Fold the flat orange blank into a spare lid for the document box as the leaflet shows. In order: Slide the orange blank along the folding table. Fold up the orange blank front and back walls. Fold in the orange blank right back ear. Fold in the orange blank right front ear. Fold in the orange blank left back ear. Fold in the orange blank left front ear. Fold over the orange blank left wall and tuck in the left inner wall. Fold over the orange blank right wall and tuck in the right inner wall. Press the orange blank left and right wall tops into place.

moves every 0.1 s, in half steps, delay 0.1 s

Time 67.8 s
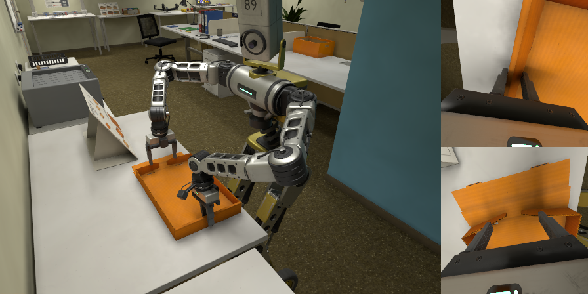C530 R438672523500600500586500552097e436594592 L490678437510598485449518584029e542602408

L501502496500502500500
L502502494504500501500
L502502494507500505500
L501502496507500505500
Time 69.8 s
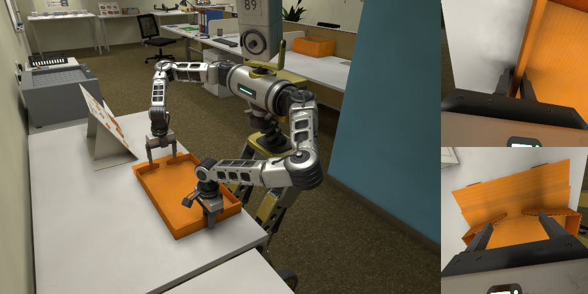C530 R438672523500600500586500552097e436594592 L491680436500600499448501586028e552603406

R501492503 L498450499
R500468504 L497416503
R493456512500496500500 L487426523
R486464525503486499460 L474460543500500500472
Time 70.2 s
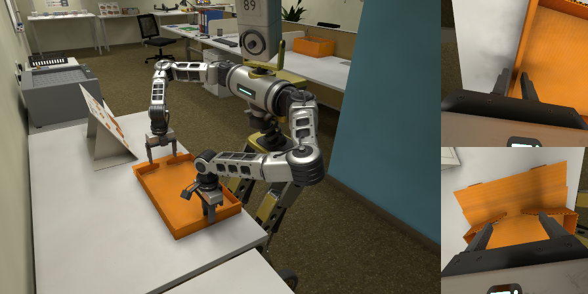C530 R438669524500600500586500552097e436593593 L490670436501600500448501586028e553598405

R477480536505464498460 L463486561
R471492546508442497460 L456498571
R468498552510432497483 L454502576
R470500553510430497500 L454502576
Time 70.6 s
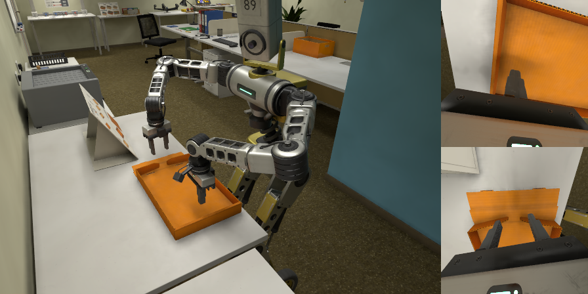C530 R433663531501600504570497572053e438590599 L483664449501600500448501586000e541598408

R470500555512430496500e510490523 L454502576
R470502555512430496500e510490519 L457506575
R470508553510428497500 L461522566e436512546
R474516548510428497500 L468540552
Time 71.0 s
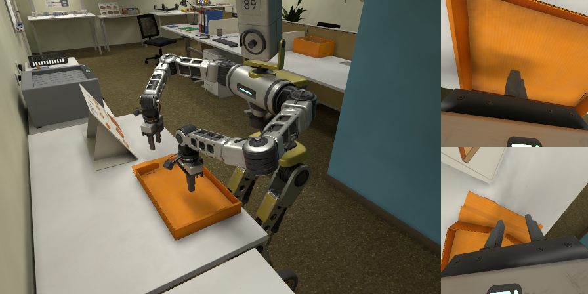C530 R427663543499599512524489596045e440589604 L473665465501600499448501586000e524600417

R481532536510430497500 L482554529
R489548522512434498500 L496562511
R494544510510446497500 L502558501
R497532503505462498500 L501550498
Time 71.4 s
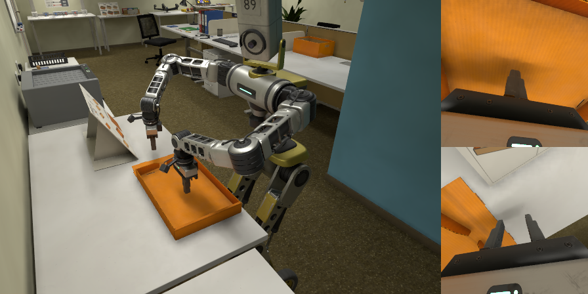C530 R422670551493598517472481594045e442590607 L469676473501600500448501586000e518605423

R500516500503480499500 L501530498
R501506498
hold
hold
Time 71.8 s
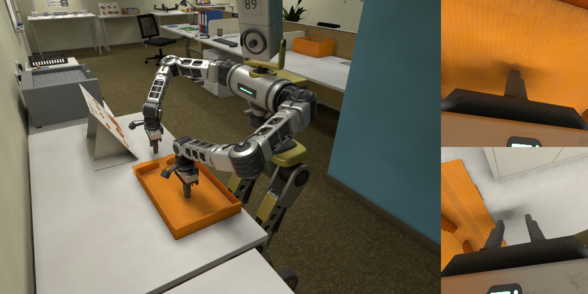C530 R422674551491598519455479587045e441592605 L469680473500600500448501586000e518607423

R498500499
hold
R496500499
hold
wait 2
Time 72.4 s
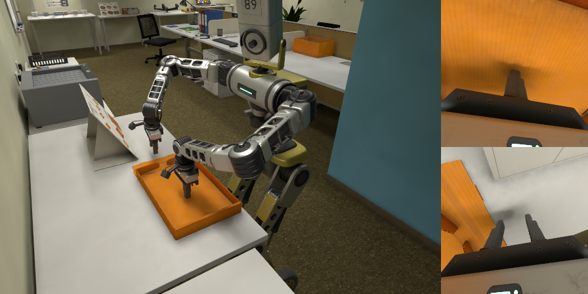C530 R422674551491598519456479587045e441592605 L469680473500600500448501586000e518607423

R498526495
R501546487
R508536480
R513512473
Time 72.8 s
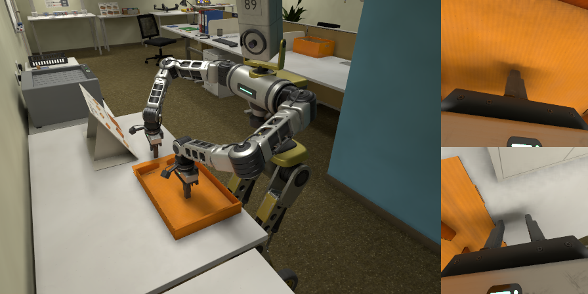C530 R422679550491598519456479587043e440594603 L469680473500600500448501586000e518607423

R512506475503502493500
R509500482507502483500
R506492490508504475500
R506484490510506470500
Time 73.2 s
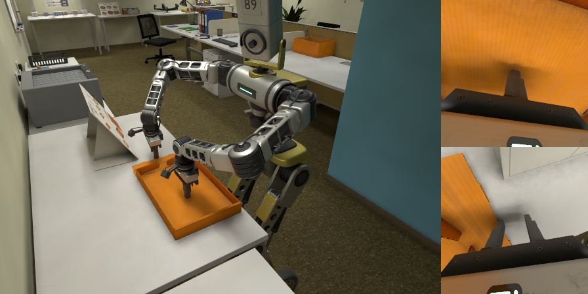C530 R423678548498597524456477587043e438594599 L469680473501600499448501586000e518607423

R507478488510504465500
R506476485506502464500
R507476481496494473500
R507474477484486485500
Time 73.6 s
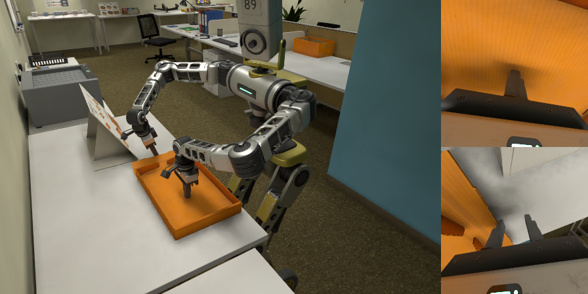C530 R424674547521593531453481586043e436594592 L469680473501600499448501586000e518607423

R511470472477488499500
R515470469473496509500
R517474464470500516500
R520480461469502518500
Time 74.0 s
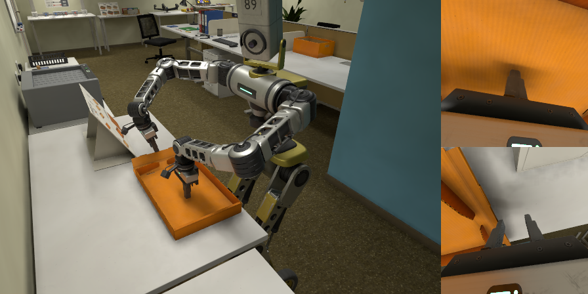C530 R426668543517597518448493585043e437592596 L469680473500600499448501586000e518607423

R522480455474500522500e512484529
R524480451480500524500
R528484447488500514500
R531492444
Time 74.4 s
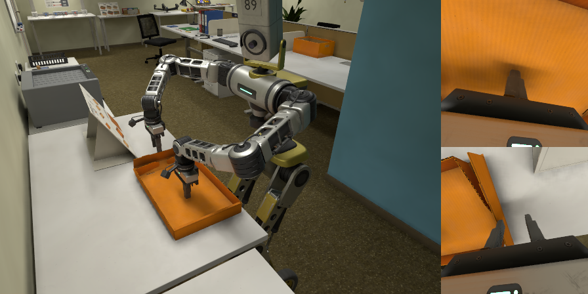C530 R431664534500600501449499586044e440590602 L469680473500600499448501586000e518608423

R533502440
R531512444
R520520461
R508522480
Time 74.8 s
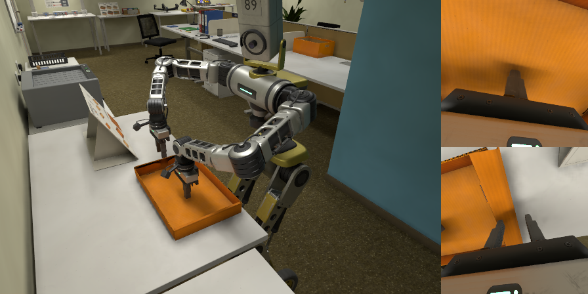C530 R438664523500600501448500586045e436590593 L469680473500600500448501586000e518608423

R501516492
R499510497
hold
hold
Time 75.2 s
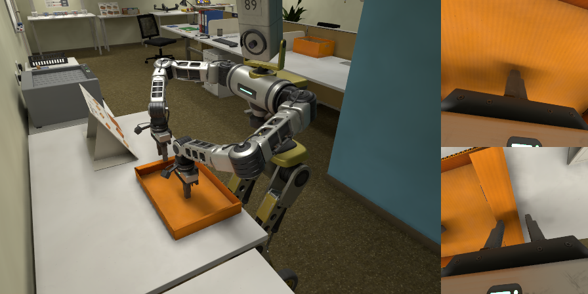C530 R439666521501600500448500586045e436591590 L469680473500600500448501586000e518608423

R499516497
R500526496500500500495
R500530496
R500530496502500501495
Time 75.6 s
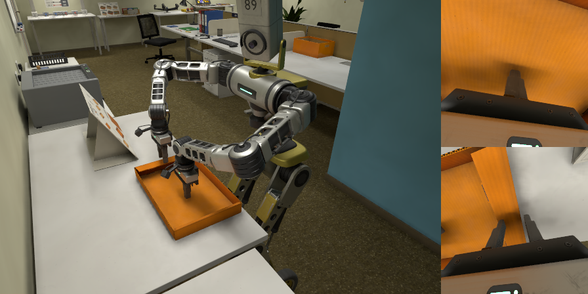C530 R439668521501600500448501586040e435592590 L469680473500600500448501586000e518608423

R499530497509500506500
R497538501516500509500
R497544503518500509500
R494550504518500509500
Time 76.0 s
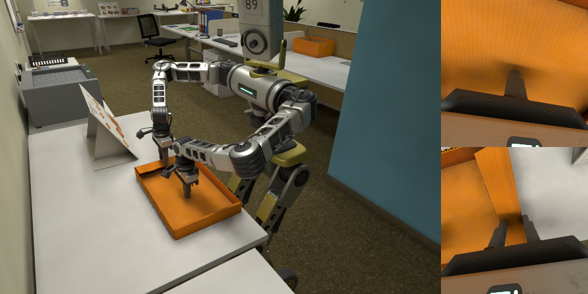C530 R439670520496600506448493585034e435593585 L469680473500600499448500586000e518608423

R493554506519500507500
R493558506517500507467
R494506498501500498500 L494504498501500498500
R494504500497500497500
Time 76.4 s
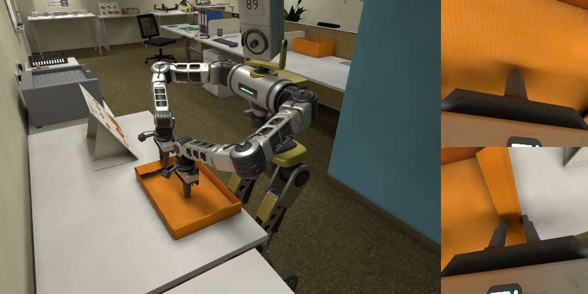C530 R439671520489598518450479584031e434592577 L469680473500600500448500586000e518608424

R495510496496500499513
R500512500
hold
hold
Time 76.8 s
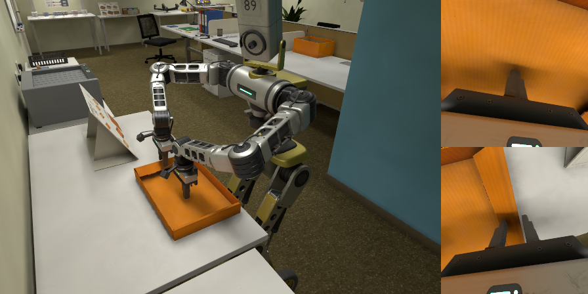C530 R439671519491598515449482584032e434592578 L468680472500600500448500586000e518608423

hold
hold
R499504502500500500504
R501504503 L500508500
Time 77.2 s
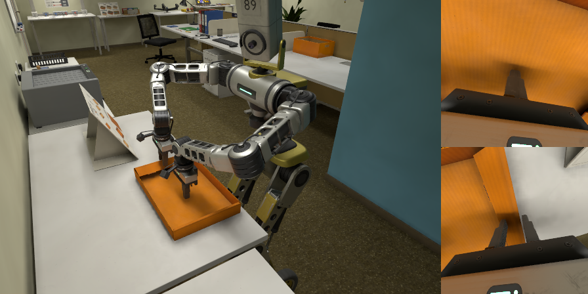C530 R439671519491598515449482584032e434592578 L468680472500600500448500586000e518607423

R503506503 L500512500
R505506504 L502518501
R505508504 L502520501
R503512503
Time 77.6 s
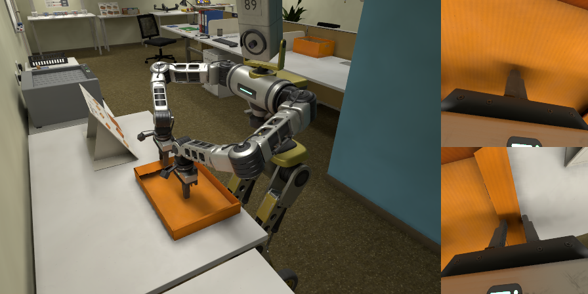C530 R439671520491598515449483585036e434592578 L468680472500600500448500586000e518608424

R504516501
R502520501
R501520503503498499500
R499518504
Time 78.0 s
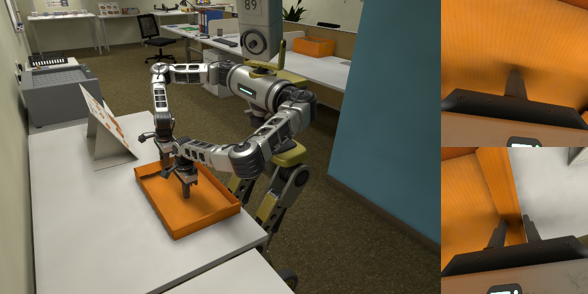C530 R440673519491598515449483584036e434593578 L468680472500600500448500586000e518608424

R499518504504500501500
R498518506
R495516507504500501500
R495516507
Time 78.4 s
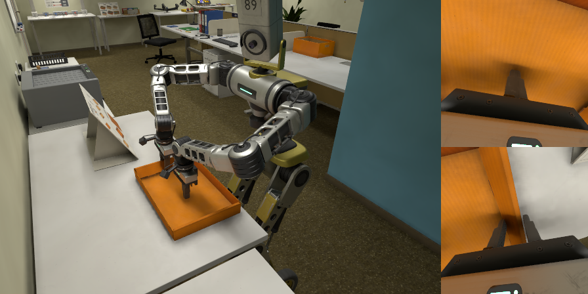C530 R440675520490598516449481584036e434595577 L468680472500600500448500586000e518608424

R495516507
R494516509
R494512509
hold
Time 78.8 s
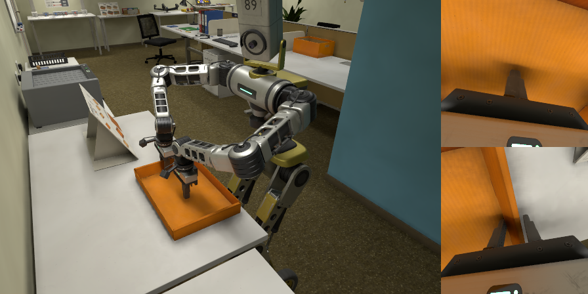C530 R439678520490598516449481584037e434596577 L468680472500600500448500586000e518608424

hold
R497504503504500501463
R497502501
R497500503501500498500
R497498503495500496500
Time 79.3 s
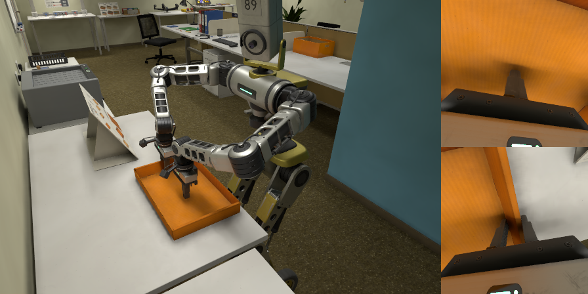C530 R440678520489598516449481584028e434596577 L468680473500600500448500586000e518608424

R497496503493500495500
R498496499491500494500
R501496498490500494500 L503520499
R501496498488500493500
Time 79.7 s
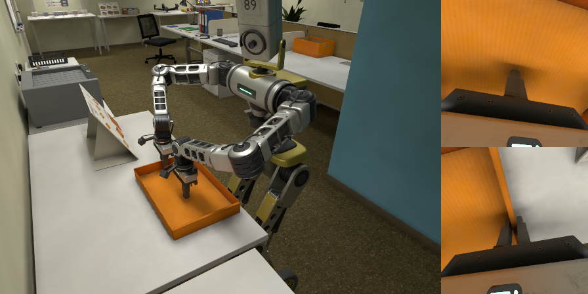C530 R439677521494599509449489585011e434596583 L468680473500600500448500586000e518608424

R500496500488500491500
R500496500488500493500
R498496499493500495500
hold
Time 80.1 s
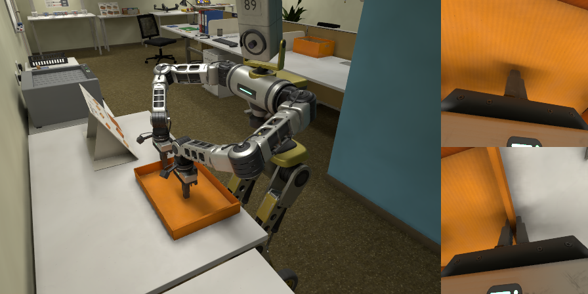C530 R439677521500600500448500586009e435597589 L468680473500600500448500586000e518608424

hold
R497514501502500501504
R497530501504500501500
R497542501504500501500
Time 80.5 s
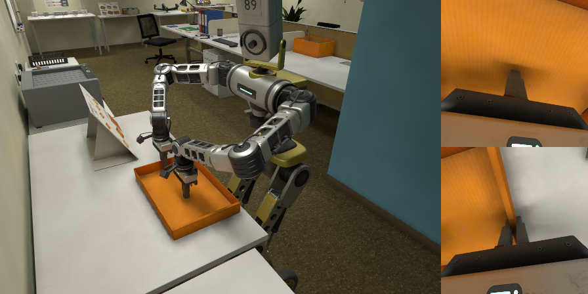C530 R439677521500600499448500586009e435597589 L468680473500600500448500586000e518608424

R499548502
R499542502
R501530503
R500518504501500498500
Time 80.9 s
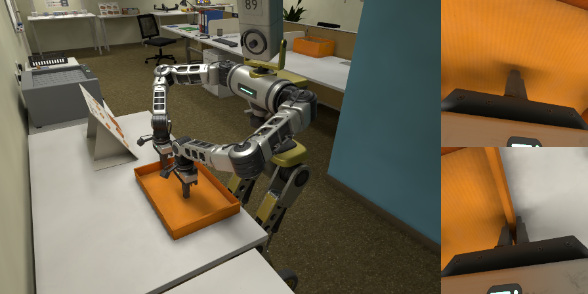C530 R439680521499600500448499585009e435598587 L468680473499600500448500586000e518608424

R500504504499500497519
R501502503
R501502498
hold
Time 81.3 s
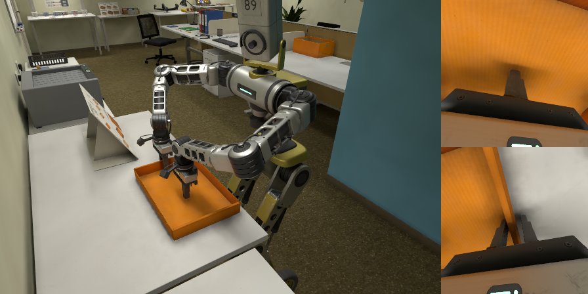C530 R439680522500600499448500586028e435598589 L468680473500600500448500586000e518608424

R498494499 L504514495
R498454499 L510486487
R498416499e500454515 L520454471
R500426500 L536432441
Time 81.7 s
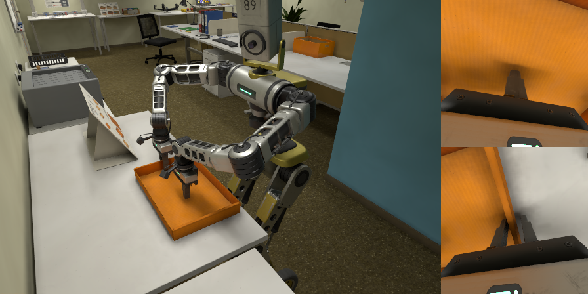C530 R439676521500600500448500585028e435596589 L469679472501600500448500586000e519607423

R501460503501500498472 L554436409
R500486500501500498500 L563456392
L565472390
R500506500 L558490403
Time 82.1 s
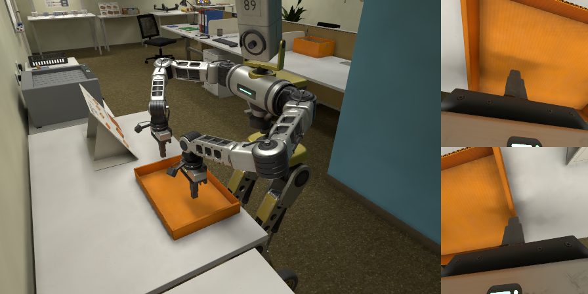C530 R439665522500600500448501586000e436591591 L479666454500600500448500586000e535599411

R500516500 L546508422
R500534500 L528532451
R500546500 L513548477
R498536499 L503538493
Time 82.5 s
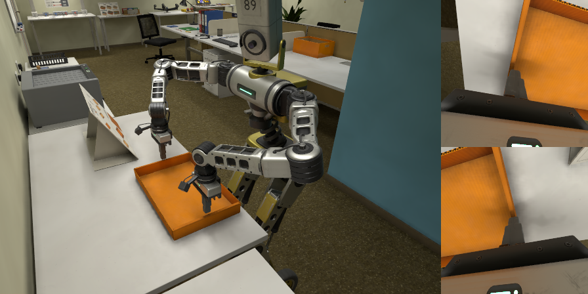C530 R439668521500600500448500585000e436592591 L489668437500600500448500586000e552598405

R497532501 L501530496
hold
R497532503
hold
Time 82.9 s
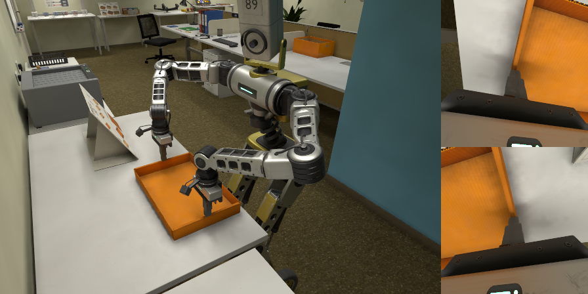C530 R439669521500600499448501585000e436593590 L490669437499600500448500586000e552599405

hold
R497504503 L501502496
R499476504503500499540 L503472497501500498540
R509444506500500500540 L512442503500500500540e515468495
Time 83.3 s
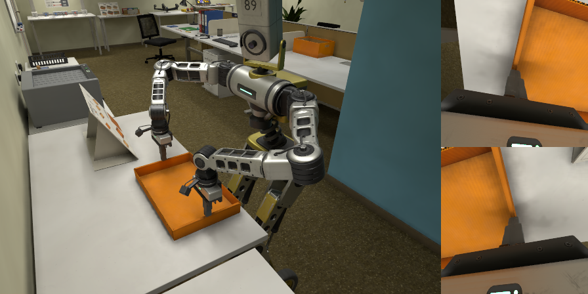C530 R439669521501600500448501586000e436593590 L490669436500600500448500586000e552599405

R523424513499500502540 L523422513499500502540
R536426523499500502540 L536426523498500499540
R543436526500500500540 L543438528499500497540
R531462519 L531462519500500500500
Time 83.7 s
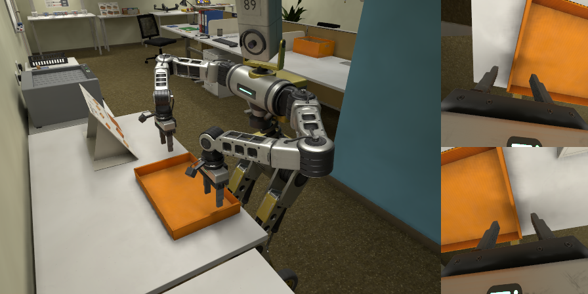C530 R445653525500600499448501585079e437587595 L496653440500600500449500586079e557592404

hold
R500500500 L500500500
hold
hold
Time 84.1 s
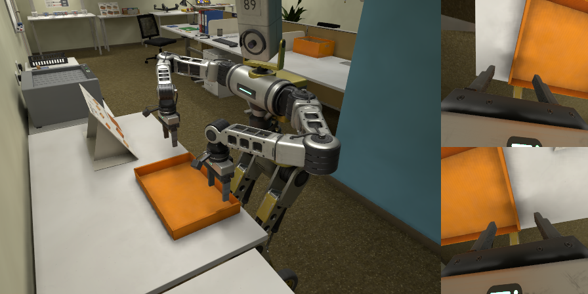C530 R447650527500600499448501585080e438585598 L498650442500600500448500586080e560591404

R500502500
hold
R502504501 L499500502
hold
hold
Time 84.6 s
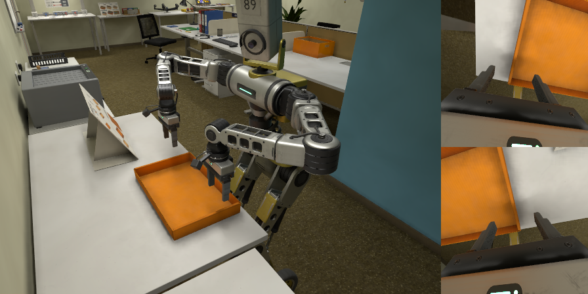C530 R447650527500600499448501585080e438585598 L498650442500600500449500586080e560591404

hold
hold
hold
hold
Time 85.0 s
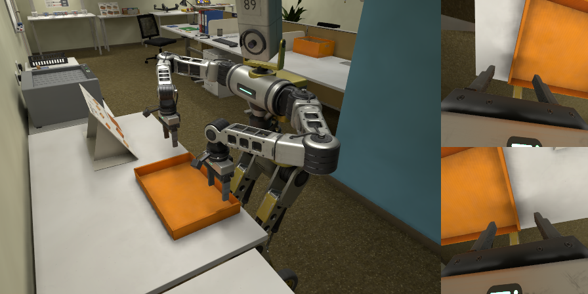C530 R448650527500600499448501585080e438585598 L498650442500600500449500586080e559591404

hold
hold
hold
hold
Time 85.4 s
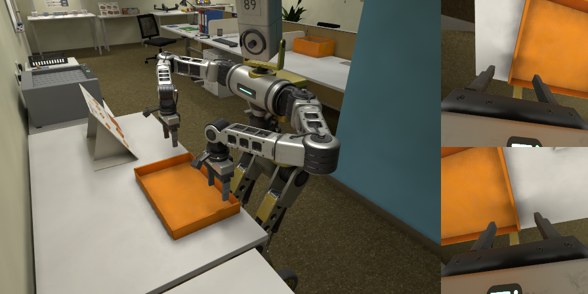C530 R448650527500600499448501585080e438585598 L498650442500600500449500586080e559591404

done
